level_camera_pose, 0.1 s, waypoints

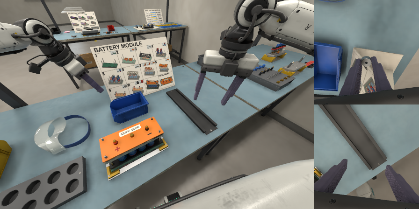R 204 273 303, 0 100 0, 96 0 -29, 92. L -288 310 419, 22 94 27, -75 -1 66, 24. Base. Camera 425, 0 71 70, 100 0 0
R551568326500600500596500471092 L428578355522594527425499566024 B500500500

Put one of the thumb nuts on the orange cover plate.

R551568326500600500595500470092 L443575342523594526426500567015
